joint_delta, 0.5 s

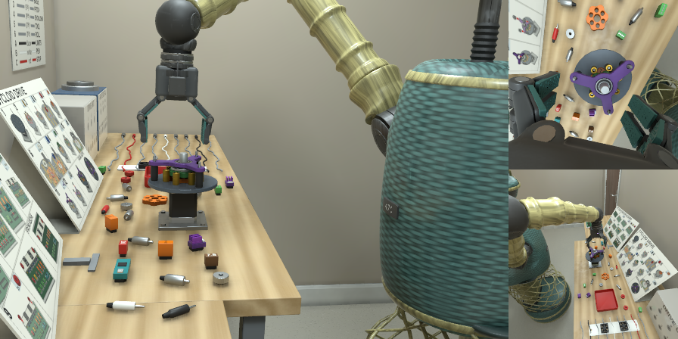R joints 152 35 39 118 -49 -67 -37, 606 -160 178, 1 1 -100, -100 2 -1, 108. Torso joints 449. Camera 668 894 375, -21 -95 -23, -98 20 5

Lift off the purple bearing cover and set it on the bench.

R492501483505486514505500
